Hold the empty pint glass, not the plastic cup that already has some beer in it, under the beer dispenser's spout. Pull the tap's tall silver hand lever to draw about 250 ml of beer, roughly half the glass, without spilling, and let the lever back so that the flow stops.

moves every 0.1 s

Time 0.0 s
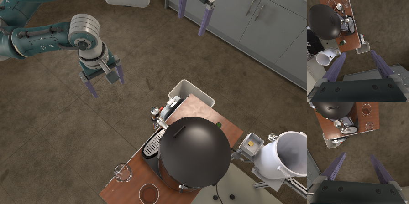C565 R466646337503600499416502446080e409596342 L529624380497600497437500578080e544586431

hold
R500501499
R501503497499502500500
R502507493497505500500
R503511487495507499500
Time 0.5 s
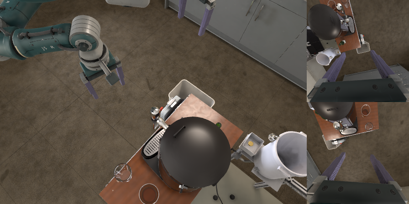C565 R466648335503600497414501449080e410597342 L529624380497600497437500578080e544586431

R504516481493510498500
R504520476491513498500
R504524472489515497500e503511501
R503527468487515497500e501514502
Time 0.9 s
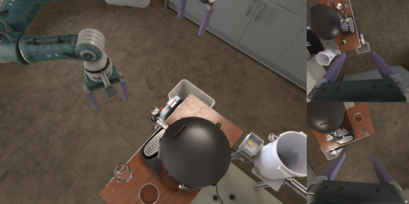C565 R468655326504599485407499464080e410600342 L529624380497600497437500578080e544586431

R501529466485516496500e500515503
R498531464483515496500e499515504
R496532464482514495500e498515505
R493532465481512494500e497517507
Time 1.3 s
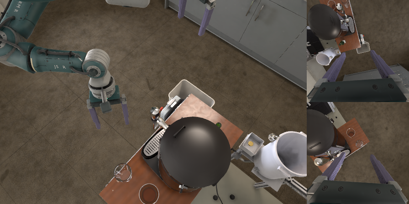C565 R467666314504594467402498482080e410606343 L529624380497600497437500578080e544586431

R492531469480510494500e496518508
R491530474480507494500e496518509
R491529481481503494500e494518511
R489527487482500495500e493518512
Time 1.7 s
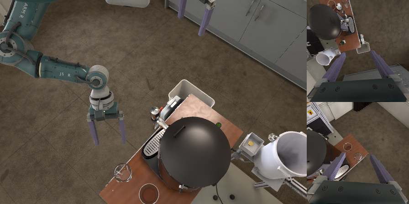C565 R464680301506580440400504495080e409613347 L529624380497600497437500578080e544586431

R487525492483498498500e493518513
R486522497484496500500e494517513
R488519502486494501500e494515514
R491517507487493501500
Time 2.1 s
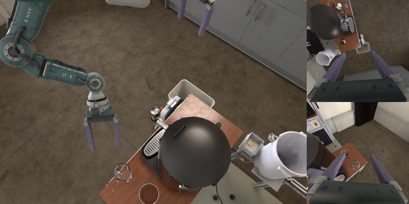C565 R459690300511565425401504489080e406620352 L529624380497600497437500578080e544586431

R493515510488492500500
R495514514490491500500
R496512516492490500500
R498511517494491500500
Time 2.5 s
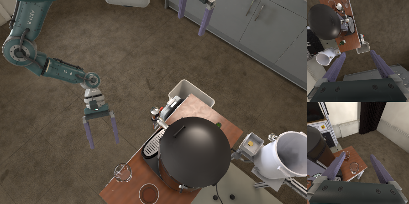C565 R456695305521554418403501476080e404624357 L529624380497600497437500578080e544586431

R499509515496492500500e494507511
R500508514497493500500
R499506511498495500500
R500504507499497500500
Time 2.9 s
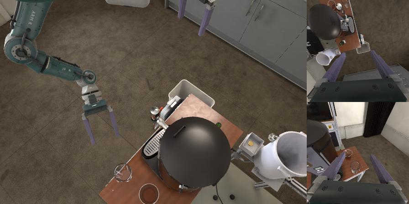C565 R456699311529550418406500467080e402627361 L529624380497600497437500578080e544586431

R500502503
hold
hold
hold
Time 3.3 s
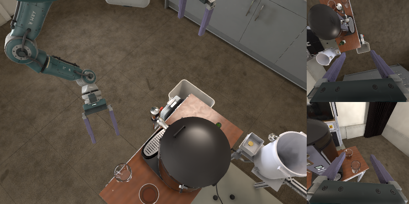C565 R456699311529550419406500466080e402627361 L529624380497600497437500578080e544586431

R500501500 L500501500
R500503500e499504500 L500504500e500504500
R500507500e499508500 L500508500e500508500
R499511500e499511500 L500511500e500512500
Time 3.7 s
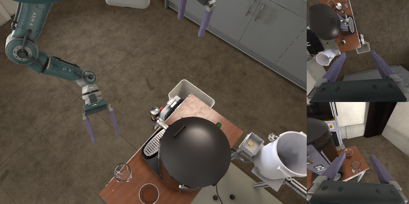C565 R456701312529550419406500466080e402629361 L529626380497600497437500578080e544587431

R500515500e500515500 L500514500e500515500
R500519500e500519500 L500519500e500519500
R500523500e500523500 L500523500e500522500
R500526500e501525501 L500526500e500525500
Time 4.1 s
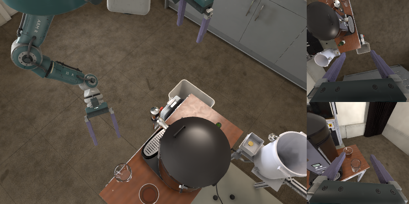C565 R456708311529550419406500466080e402636361 L529633380497600497437500578080e544594431

R500529500e502527502 L500529500e501527501
R500527500e502526502 L500527500e501526501
R500524500e500523501 L500524500e500524500
R500521500e500521500 L500521500e500522500
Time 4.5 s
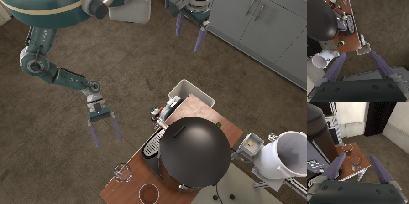C565 R456718311529550419406500466080e403646362 L529643380497600497437500578080e544605431

R500520500e499520499 L500521500e500521500
R500521500e500521499 L500521500e500521500
R500523500e500523500 L500522500e500522500
R500522500e500522500 L500522500e500522500
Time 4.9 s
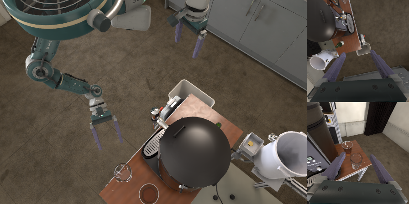C565 R456728311529550419406500466080e403655362 L529653380497600497437500578080e544614431

R500523500e500522500 L500523500e500522500
R500522500e500522500 L500522500e500522500
R500521501e499522500 L500521500e500522500
R500522501e499522500 L500522500e500523500
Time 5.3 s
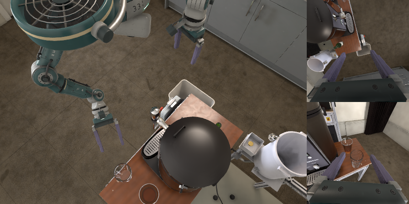C565 R456737312529550419406500466080e403664362 L529662380497600497437500578080e544622431

R500523500e500523500 L500523500e500523500
R500522499e500522500 L500522500e500522500
R500521500e500521499 L500521500e500521500
R500522500e500522500 L500522500e500522500
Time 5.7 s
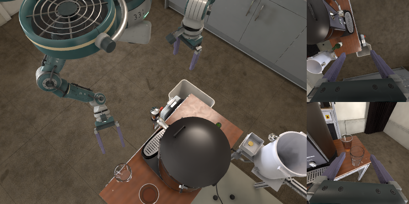C565 R456745311529550419406500466080e403673362 L529671380497600497437500578080e544631431

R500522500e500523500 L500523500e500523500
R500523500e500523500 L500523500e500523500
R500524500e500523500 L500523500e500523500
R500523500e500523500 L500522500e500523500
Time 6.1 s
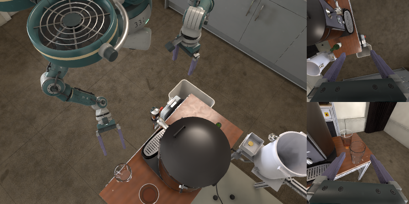C565 R456755311529550419406500466080e403682362 L529680380497600497437500578080e544641431

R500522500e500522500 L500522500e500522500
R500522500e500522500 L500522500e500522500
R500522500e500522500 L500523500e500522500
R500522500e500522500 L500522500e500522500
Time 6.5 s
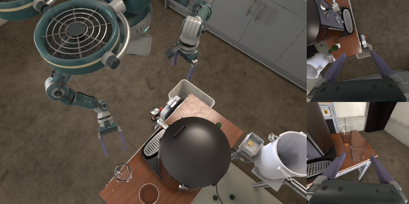C565 R456764312529550419406500466080e403691362 L529689380497600497437500578080e544650431

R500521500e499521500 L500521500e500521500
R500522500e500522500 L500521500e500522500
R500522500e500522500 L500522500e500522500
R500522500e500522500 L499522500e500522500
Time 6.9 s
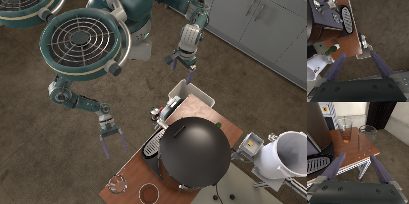C565 R456773311529550419406500466080e403700362 L529698380497600497437500578080e544658431

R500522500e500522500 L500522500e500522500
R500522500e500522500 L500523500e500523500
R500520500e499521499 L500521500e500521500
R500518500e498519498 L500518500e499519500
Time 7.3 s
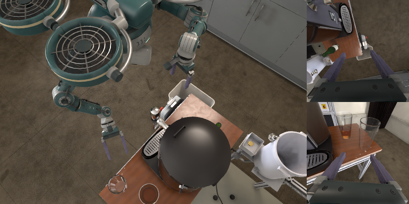C565 R456781311529550419406500466080e403709362 L528707380497600497437500578080e544667431

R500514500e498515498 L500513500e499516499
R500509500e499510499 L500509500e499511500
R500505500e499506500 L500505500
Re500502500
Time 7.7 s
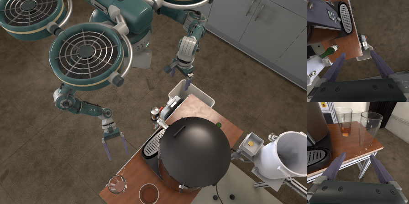C565 R456785312529550419406500466080e402713361 L529711380497600497437500578080e544672431

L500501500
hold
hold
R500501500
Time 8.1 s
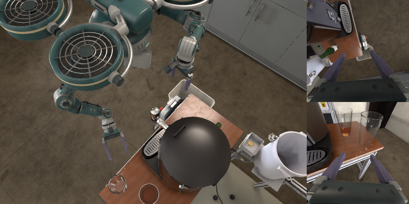C565 R456786312529550419406500466080e402713361 L528711380497600497437500578080e544672431

L500501500
R500505500e500505500 L500505500e500505500
R500513500e500513500 L500513500e500513500
R500521500e500521500 L500521500e500520500
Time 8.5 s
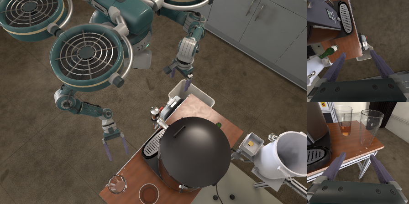C565 R456787311529550419406500466080e402716361 L529712380497600497437500578080e544674431

R500524500e500524500 L500524500e500524500
R500522500e499522500 L500521500e500522500
R500515500e499515500 L500515500e500516500
hold
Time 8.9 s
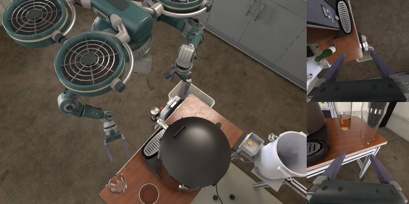C565 R456796312529550419406500466080e402724361 L529721380497600497437500578080e544683431

hold
hold
R500501500
hold
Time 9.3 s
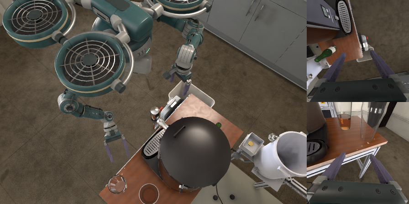C565 R456797312529550419406500466080e402724361 L529722380497600497437500578080e544683431

hold
R499500495
R497499488
R494497475
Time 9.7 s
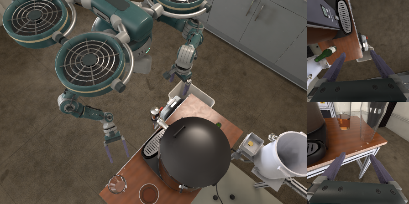C565 R456796309529550419406500466080e402724360 L529722380497600497437500578080e544683431

R493497465
R494497458
R497499456
R502501458
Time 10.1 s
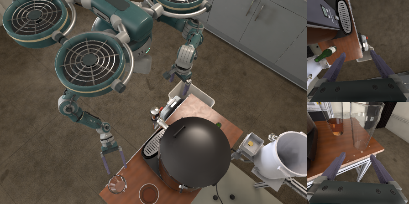C565 R453795293529550418406500466080e404722357 L529722380497600497437500578080e544683431

R507504462
R511504465
R512504468
R511503471
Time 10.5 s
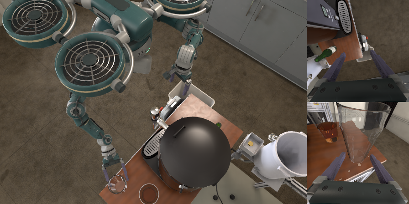C565 R457797279530550419406500466080e414726355 L529722380497600497437500578080e544683431

R509502476
R507501482
R504501489
R502501495
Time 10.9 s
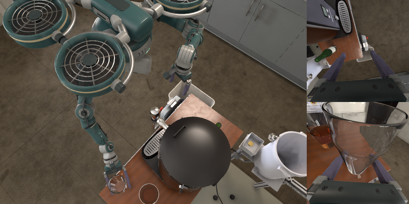C565 R460797271530550419406500466080e422728354 L529722380497600497437500578080e544683431

hold
hold
hold
R500500500500500500460
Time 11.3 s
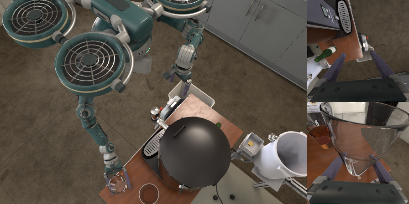C565 R460797271529550419406500466080e423729354 L529722380497600497437500578080e544683431

R500500500500500500460
R500500500500500500460
hold
R500500500500500500460
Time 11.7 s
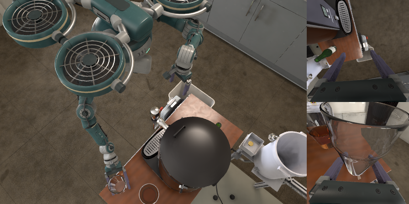C565 R460797271529550419406500466073e423729354 L529722380497600497437500578080e544683431

R500500499500500500490
R500498499500500500490
R500495500500500500490
R501490501
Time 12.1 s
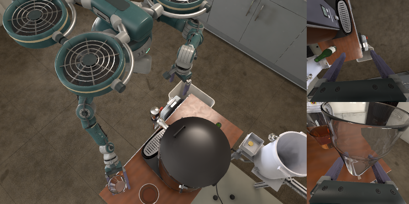C565 R460797271530550419406500466070e422728354 L529722380497600497437500578080e544683431

R503484503
R507481508
R511481513
R512484515
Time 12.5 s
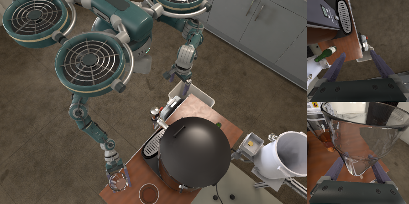C565 R463790274529550419406500466070e416723352 L529722380497600497437500578080e544683431

R510488511
R506492507
hold
hold
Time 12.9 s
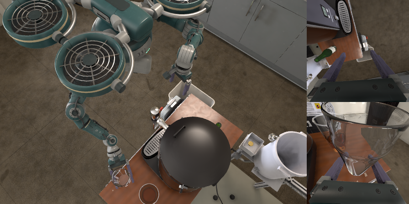C565 R466787277529550419406500466070e413721351 L529722380497600497437500578080e544683431

hold
hold
hold
R500495500e500496499 L500496500e500496500
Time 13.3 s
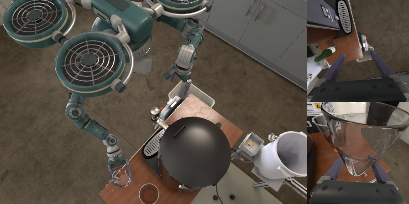C565 R465787277529550419406500466070e413721351 L529722380497600497437500578080e544683431

R500487500e500488499 L500488500e500488500
R500479499e500480499 L500480500e500480500
R500475499e500477500 L500477499e500477500
R500477500e500478500 L500479499e500478500
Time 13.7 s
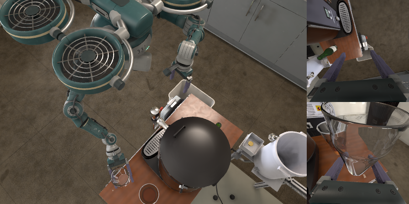C565 R465781277529550419406500466070e413714351 L528716380497600497437500578080e544676431

R500484500e501484500 L500485500e500484500
L500493500
R500498500
hold
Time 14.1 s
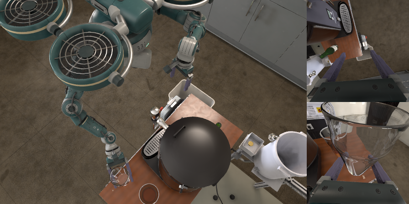C565 R466776277530550419406500466070e413710351 L529711380497600497437500578080e544672431

hold
hold
R504498505500498500500 L498497496498499502500
R508498511500496500500 L495495492496498504495
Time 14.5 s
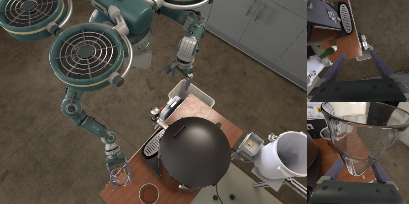C565 R466776278530550419406500465070e413710351 L528711380496600496437500578080e544672431

R515497521500492500500 L492491485492497507500
R520496530500488500500 L488487479489496509492
R527495539500484500500 L486484476487495511500
R530495544500481500500 L485483474486495512490
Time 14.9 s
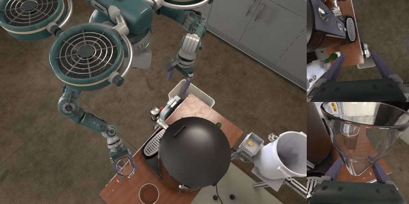C565 R472775287539550423411500454070e410708351 L525707374487598485434502575080e544673431

R533494548500480500500 L486483473485494512500
R532495548500480500500 L485483473485494512500
R533495548500480499500 L485482474485495512500
R533495548500480499500 L486482474485495513490
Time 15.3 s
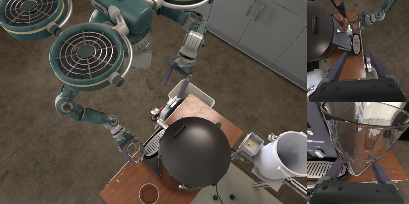C565 R485773306558550436426499432070e407708352 L519700363473590465427505568071e544675431

R535495547500481500500 L486482474486495513500
R537496543500481500500 L486481474486494512497
R537497537501482500500 L486481474486494512500
R535498532501483499500 L487481474485494512500
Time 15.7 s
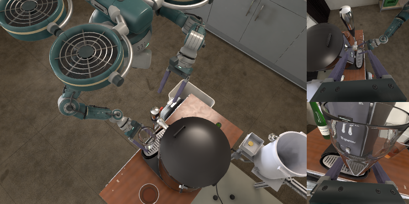C565 R499772324573550454447499415070e410710352 L513693353462575446421505562062e543678430

R530498525500487499500 L487481474485495512500
R524499519500490500500 L487480475485495512496
R516499512500493500500 L487481475486495512500
R510499508500495500500 L487483475487495511500
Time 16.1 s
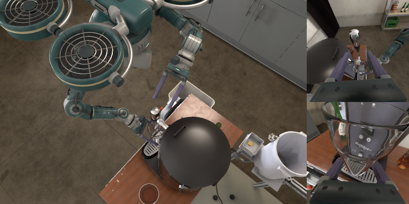C565 R510772334580550467462500407070e415712351 L508685342456556430416503555058e542684429

L486491474490496509500
L485499473493497506500e487506490
L484507472496498503500e485501488
L486510474
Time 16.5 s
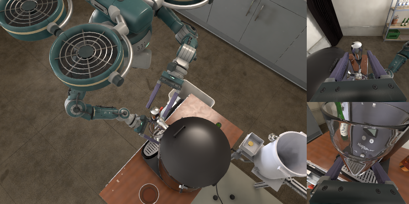C565 R512772336581550470465500406070e416712351 L502682332454542422414500551058e536686425

L489510480
L492507486
L496504493
hold
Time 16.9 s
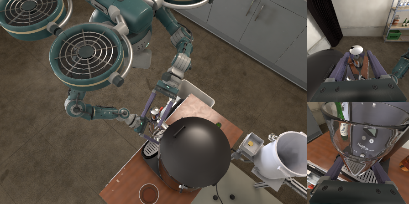C565 R512772335581550469465500406070e416712351 L498686324454541421413500550058e531685421

hold
L499500498500500500487
L498500496
L498500497500500500474
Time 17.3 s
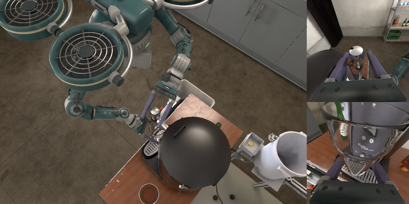C565 R512772335581550469465500406070e416712351 L497686323454541421414500550057e531685421

L500500499
hold
hold
hold
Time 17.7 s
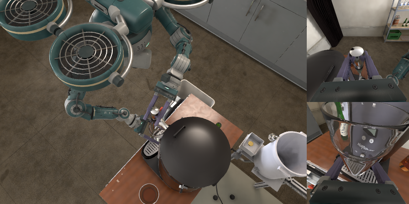C565 R512772335581550469465500406070e416712351 L497686323454541421413500550035e530685420

hold
hold
hold
hold
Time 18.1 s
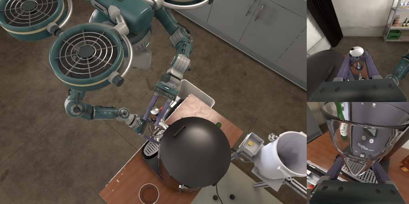C565 R512772335581550469465500406070e416712351 L497686323454541421413500550035e530685420

hold
L495500505495500495500
L489500511490500491500
L485502515487500488500
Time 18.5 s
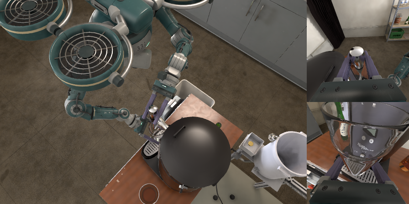C565 R512772335581550470465500406070e416712351 L495686325457538418413509549035e533688422

L484503515487501488500
L485505514488501488500e501523509
L485506514488501488500e496527508
L485507514488501488500e492529508
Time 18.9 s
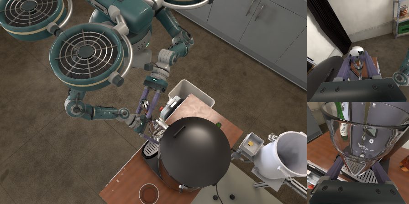C565 R512772335581550470465500406070e416712351 L489687331463530412417532546035e534697427

L486508513488500487500e490530509
L487509512487500487500e487530510
L487510512487500487500e485531511
L487512512488500488500e484530513
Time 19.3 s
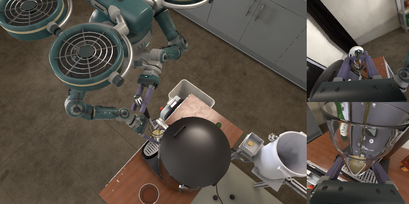C565 R512771335581550470465500406070e416712351 L484690336467519407425554538035e529709431

L488512511489500488500e484527514
L492508506493500492500e489517509
hold
hold
